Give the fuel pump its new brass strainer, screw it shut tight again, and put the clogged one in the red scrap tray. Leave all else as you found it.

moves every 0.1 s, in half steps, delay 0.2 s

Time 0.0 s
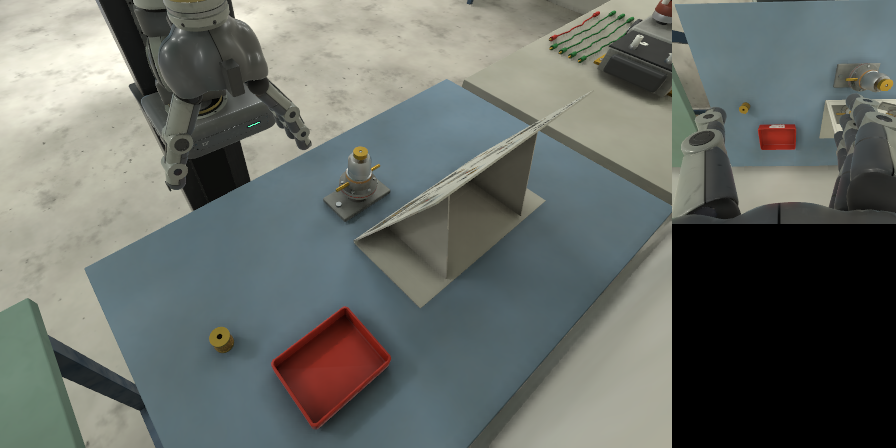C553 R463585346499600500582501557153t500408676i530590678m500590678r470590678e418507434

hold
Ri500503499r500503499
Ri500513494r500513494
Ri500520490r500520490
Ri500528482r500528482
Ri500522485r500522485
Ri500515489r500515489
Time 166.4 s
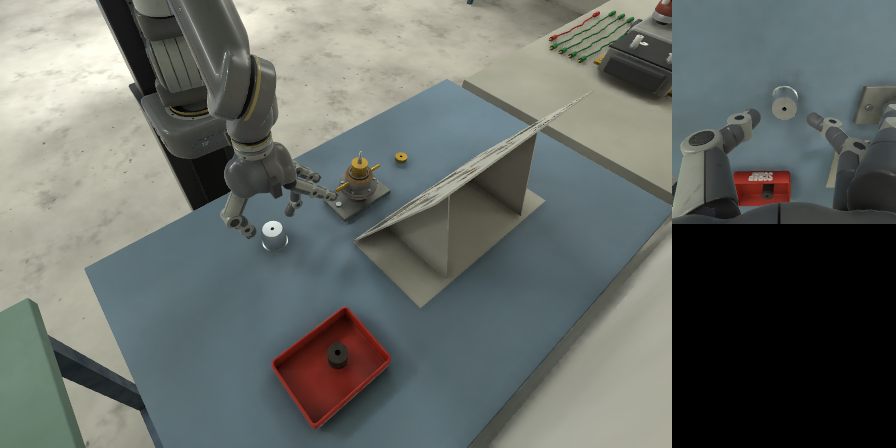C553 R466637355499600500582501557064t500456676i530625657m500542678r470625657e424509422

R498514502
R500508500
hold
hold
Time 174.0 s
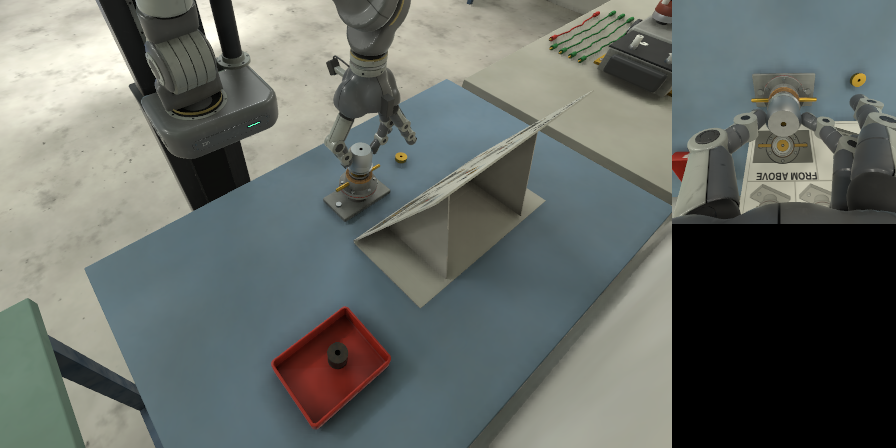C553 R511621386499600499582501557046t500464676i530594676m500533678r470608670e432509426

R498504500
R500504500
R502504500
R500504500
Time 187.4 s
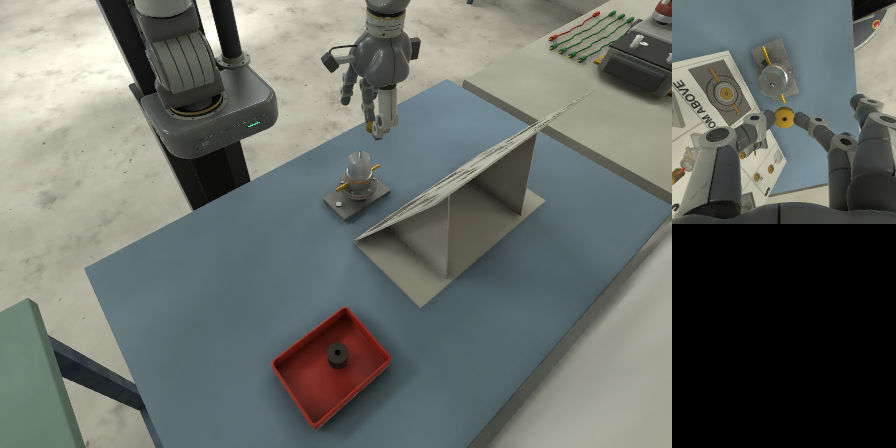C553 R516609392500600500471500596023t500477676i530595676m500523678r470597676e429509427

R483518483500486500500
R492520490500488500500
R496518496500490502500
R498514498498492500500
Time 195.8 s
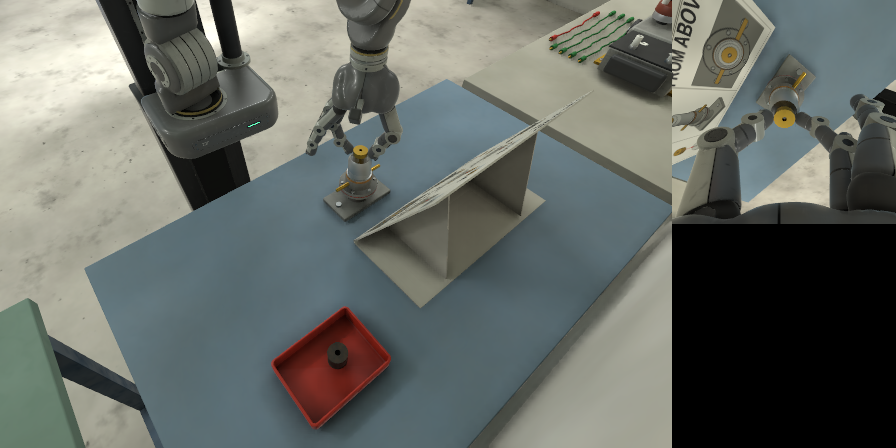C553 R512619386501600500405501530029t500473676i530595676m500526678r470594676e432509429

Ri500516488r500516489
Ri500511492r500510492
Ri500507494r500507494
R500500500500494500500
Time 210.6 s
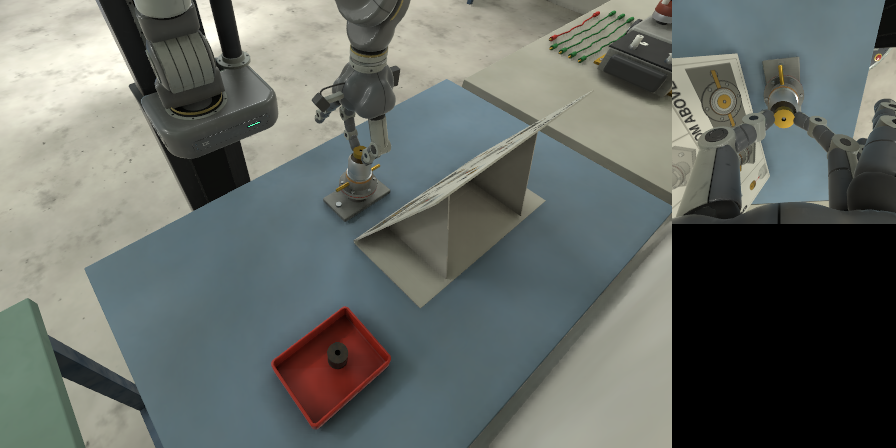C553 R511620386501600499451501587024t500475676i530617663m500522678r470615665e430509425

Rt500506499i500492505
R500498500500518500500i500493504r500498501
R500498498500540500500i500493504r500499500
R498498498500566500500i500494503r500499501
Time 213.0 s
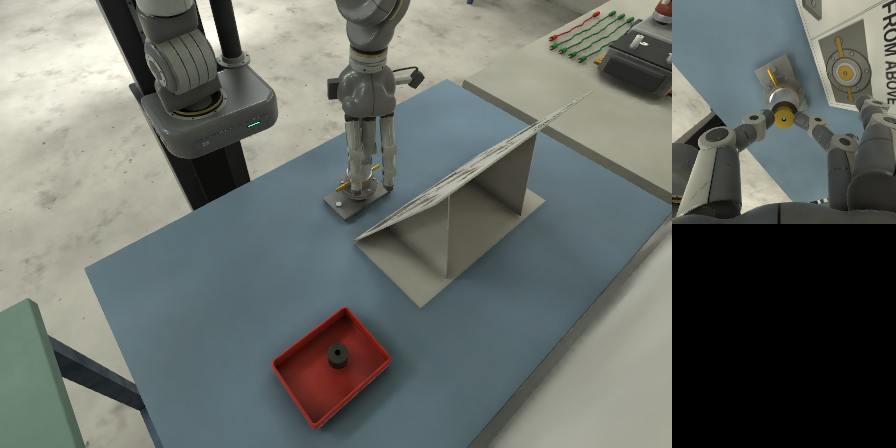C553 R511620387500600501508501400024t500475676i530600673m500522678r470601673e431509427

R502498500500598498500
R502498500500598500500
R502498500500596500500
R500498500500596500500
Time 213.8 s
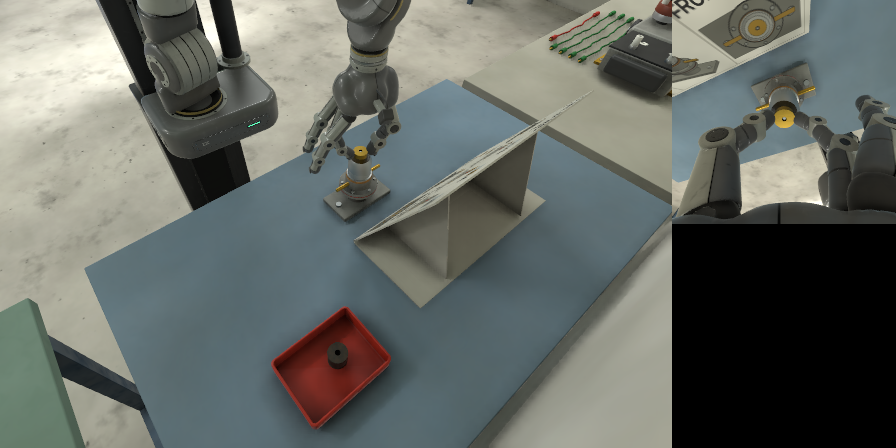C553 R512620387500600500401500486024t500476676i530600673m500523679r470601673e432509428

R500498500500544500500
hold
hold
R498498500500500500500
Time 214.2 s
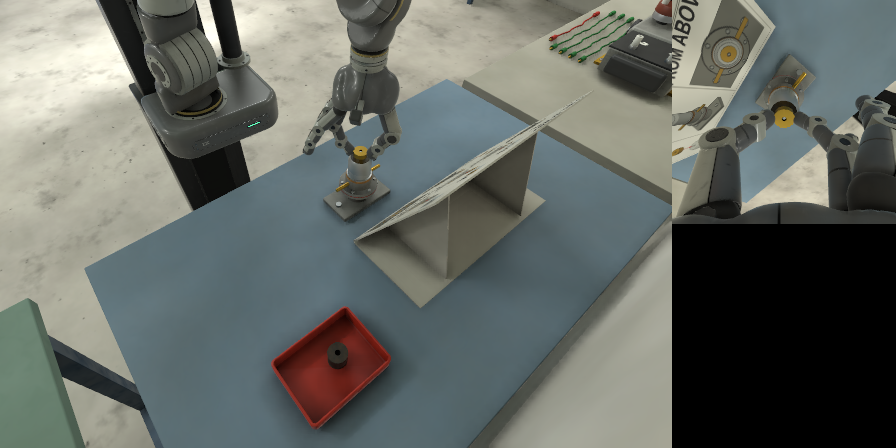C553 R512620386500600500404500529024t500476676i530600673m500523679r470601673e432509429

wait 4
R498496500
hold
hold
Rt500504499m500494498r500499500
Rt500501499m500498499
Rt500499500m500501500r500501500
Rt500498500m500502500r500501500
Rt500497500m500504500
Rt500496500m500505500
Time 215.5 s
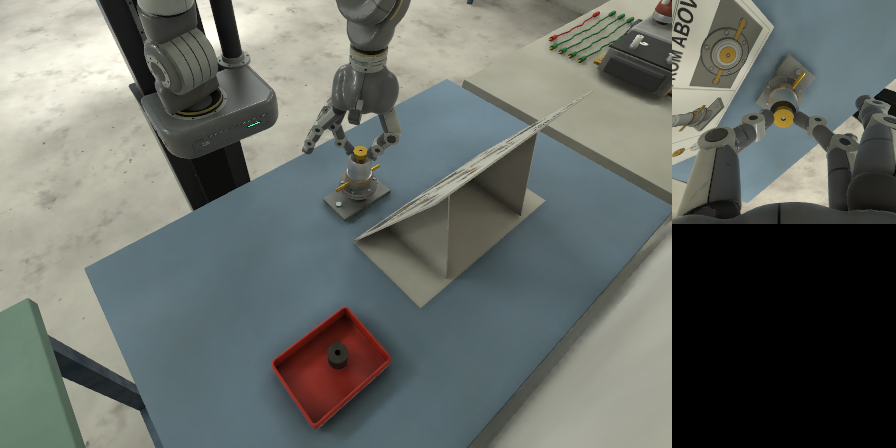C553 R511619386500600500405500530026t500474676i530600673m500523679r470600673e432509429

Rt500495500i500512493m500506500r500511493
Rt500497500i500515491m500504500r500516490
Ri500516490r500516489
Ri500513490r500513490
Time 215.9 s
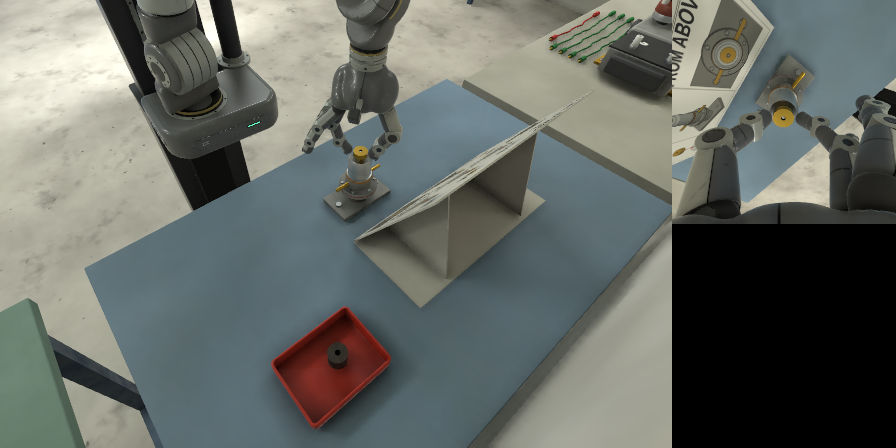C553 R511619386500600500405500530034t500470676i530602672m500527679r470603673e432509429

Ri500510492r500509493
Ri500507494
R500500500500496500500r500504497
R500500500500478500500i500502498
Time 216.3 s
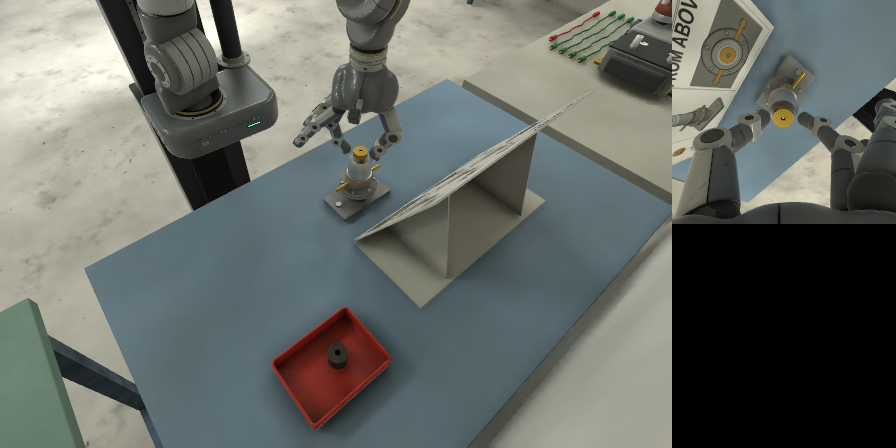C553 R511619386500600500405500530038t500469676i530620660m500530679r470621660e432509429

R500500500500456500500
R500500500500430500500
R500498500500412500500
R500500500500404500500
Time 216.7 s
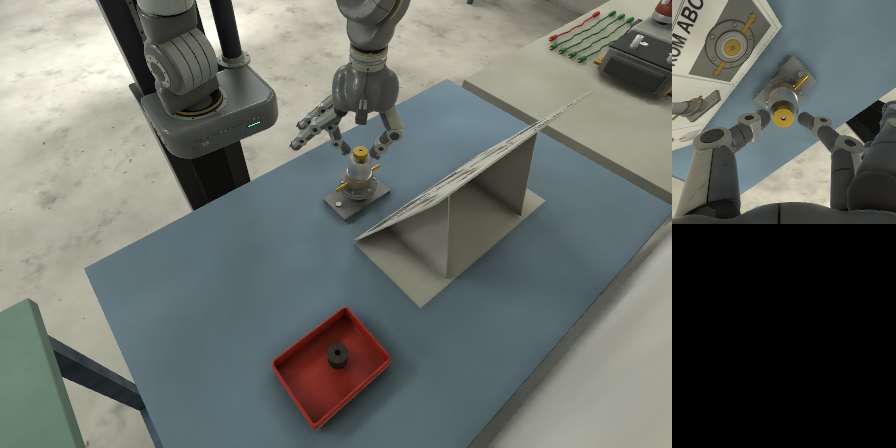C553 R511619387500600500402500518038t500469676i530624657m500530679r470625657e432509429

R500500500500402498500
R500500500500402500500
R500500500500404500500
R500500500500404500500
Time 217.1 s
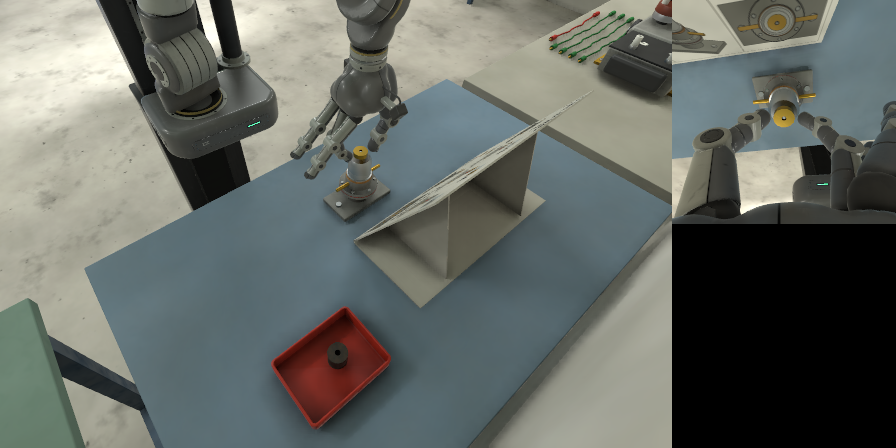C553 R511619387500600500412500453038t500469676i530624657m500530679r470625657e432509429

R500500500500402500500
R500498500500402500500
R500500498500404500500
R500500500500404500500
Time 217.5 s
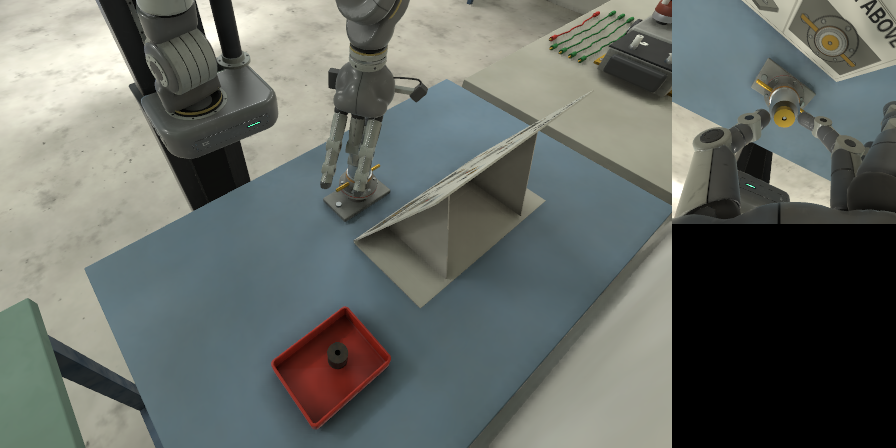C553 R511619387500600500477500403038t500469676i530624657m500530679r470625657e431509428

R498498502500402500500
R498498500500402500500
R500500498500404502500
R500500498500404502500
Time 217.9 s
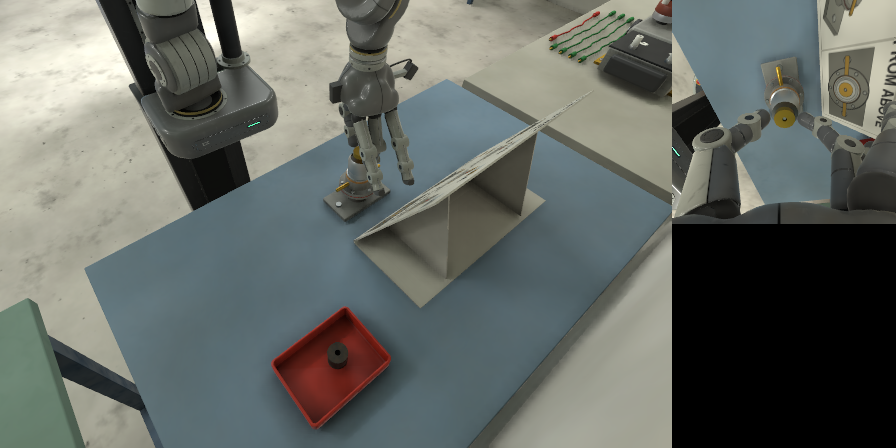C553 R511619387500600500550500413038t500469676i530624657m500530679r470625657e431509428

R500500500500404500500
R498500500500404500500
R498500500500402500500
R500500500500402500500
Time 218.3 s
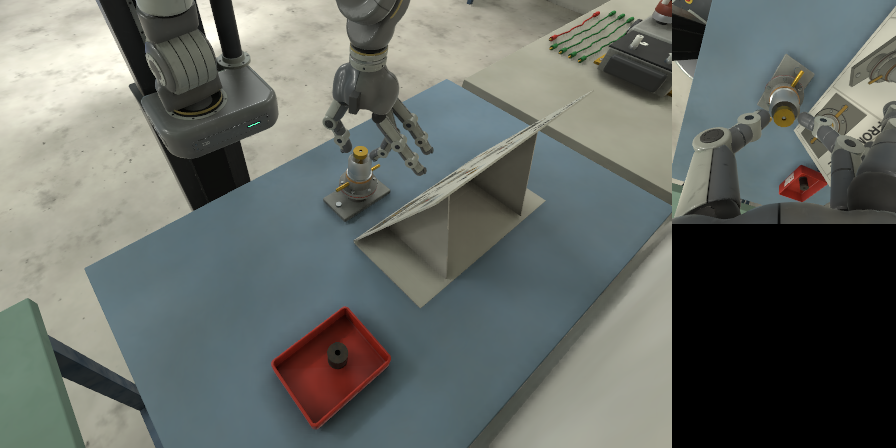C553 R511619387499600500596501471038t500469676i530624657m500530679r470625657e431509427

R500500500500404500500
R500500500500404500500
R500500500500404502500
R500500500500404502500
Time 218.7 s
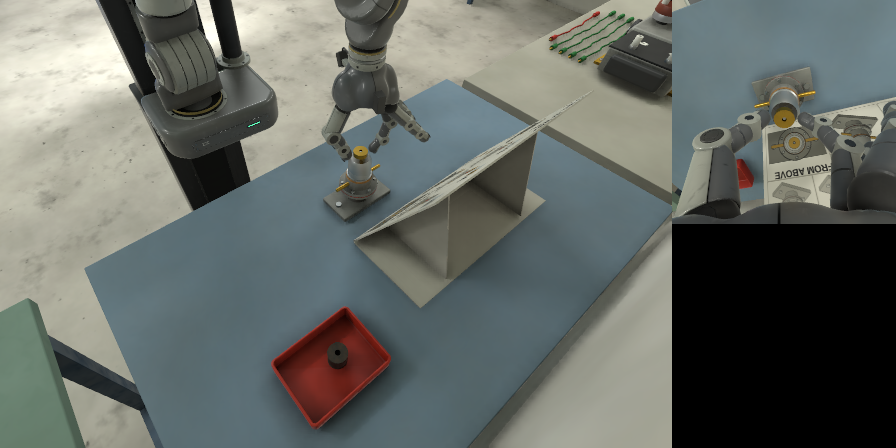C553 R510619387500600499593500536038t500469676i530624657m500530679r470625657e430509427

R500500498500402500500
R500500498500402500500e496502490
R500498500500404500500
R500498500500404500500
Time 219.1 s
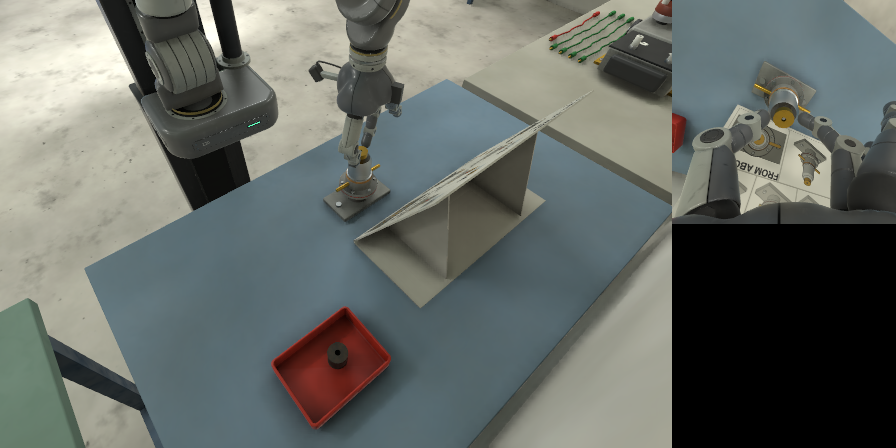C553 R510619386500600499535501594038t500469676i530624657m500530679r470625657e430509426

R502498502500416500500
R500500500500438500500
R500500500500464500500
R500500500500486500500
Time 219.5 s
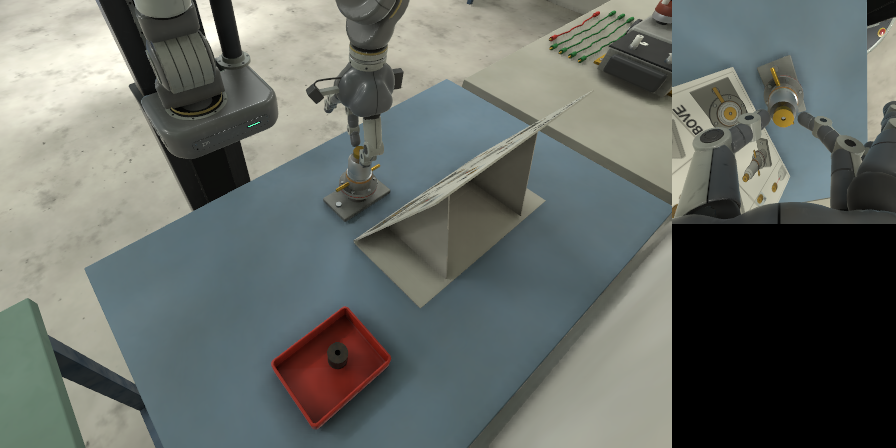C553 R511619386500600499466501594038t500469676i530624657m500530679r470625657e430509425

hold
hold
hold
hold
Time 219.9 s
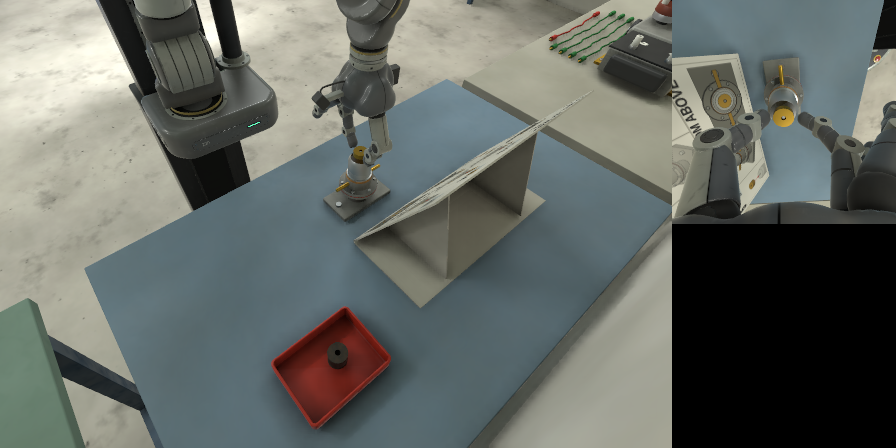C553 R511619386500600499450501587038t500469676i530624657m500530679r470625657e430509425

hold
R500502500
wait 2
Rt500503500m500497500
Rt500506500m500494500
hold
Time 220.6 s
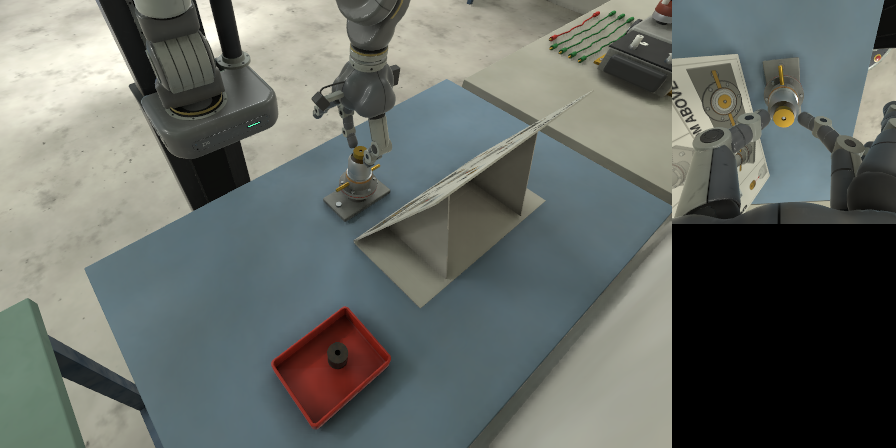C553 R511619386500600499451501587038t500469676i530624657m500530679r470625657e430509425

Rt500506500m500494500
Rt500506500m500494500
Rt500501500m500494500
Rt500503499i500500501m500496498
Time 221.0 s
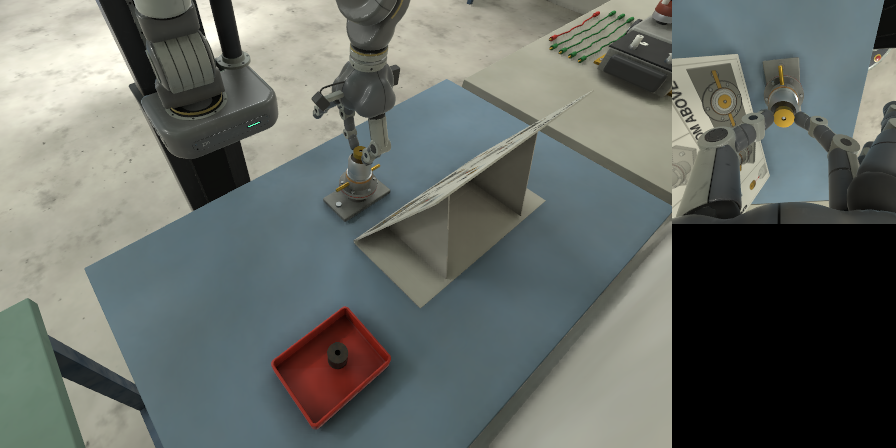C553 R511619386500600499451501587026t500474676i530624657m500524679r470625657e430509425

Rt500505498i500497503m500492497r500497502
Rt500506497i500493506m500492496r500493506
Rt500507498i500493506m500491497r500491507
Ri500492506r500494505
Ri500492506r500496503
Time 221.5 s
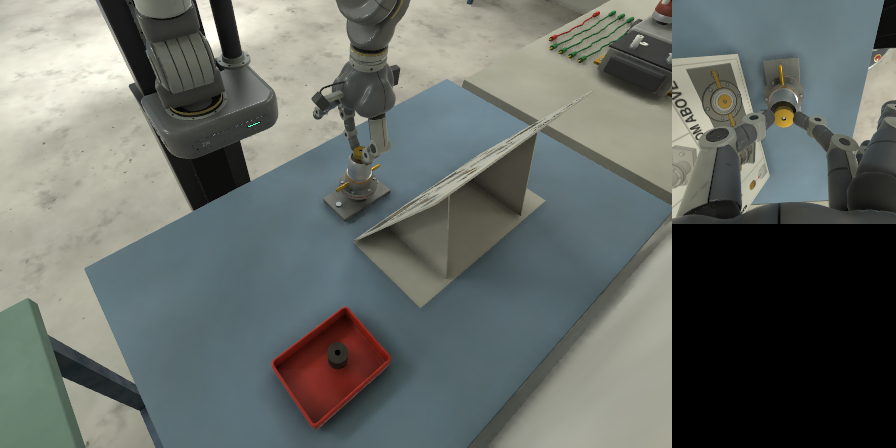C553 R511619386500600499451501587024t500475676i530622659m500522678r470620661e430509425

Ri500492506
Ri500492505r500499500
R500498500500516500500i500492505r500499500
R500500500500538500500i500493504r500497502
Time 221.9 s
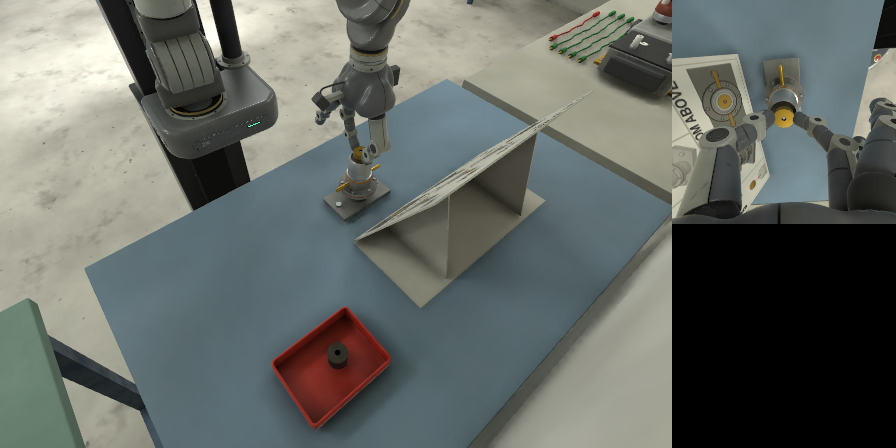C553 R511619386500600499451501587023t500476676i530613666m500522678r470612668e430509425

R500500500500562500500i500492504r500494504
R498498500500584500500
R498498500500596500500r500497502
R498498500500598500500
